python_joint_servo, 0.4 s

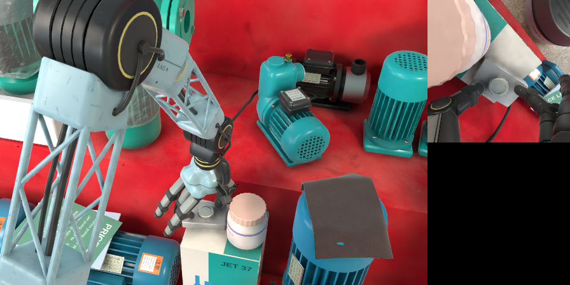R joints 18 26 3 121 4 30 -148, 602 -126 -4, 6 5 -100, -65 76 0, 57, tips 0 -40 176, 30 114 165, 0 40 178, -30 114 165. Torso joints 248. Camera -143 -318 906, 73 17 -67, 23 -97 0
arm.servo_j([0.309, 0.457, 0.060, 2.114, 0.068, 0.528, -2.587])
arm.gripper.move(0.057)
arm.move_thumb(0.000, -0.040, 0.176)
arm.move_index(0.030, 0.114, 0.165)
arm.move_middle(0.000, 0.040, 0.178)
arm.move_ring(-0.030, 0.114, 0.165)
torso.move(0.248)

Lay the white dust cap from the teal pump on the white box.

arm.servo_j([0.309, 0.440, 0.061, 2.110, 0.066, 0.549, -2.583])
arm.gripper.move(0.055)
arm.move_thumb(0.000, -0.039, 0.176)
arm.move_index(0.030, 0.125, 0.157)
arm.move_middle(0.000, 0.038, 0.178)
arm.move_ring(-0.030, 0.125, 0.157)
